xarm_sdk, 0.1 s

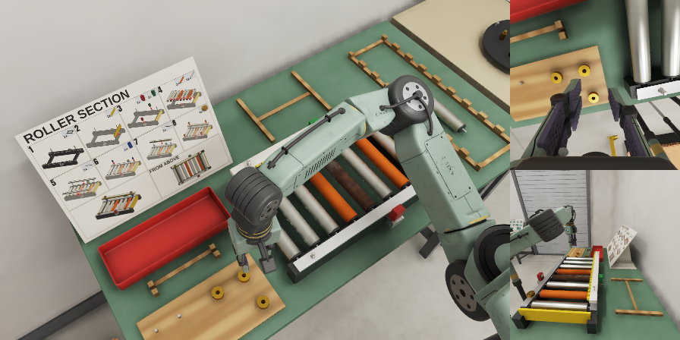R 522 316 988, 1 1 -100, -24 -97 -1, 38. Base. Camera 236 486 1815, 46 -29 -84, -55 -84 -2
arm.set_servo_cartesian([522.5, 316.2, 987.7, -179.5, -0.2, -14.0])
arm.set_gripper_position(268)
base.move(0.0, 0.0, 0.0)

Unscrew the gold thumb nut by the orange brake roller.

arm.set_servo_cartesian([515.6, 265.7, 996.7, -179.9, -0.1, -26.5])
base.move(-0.1, -0.1, 0.0)
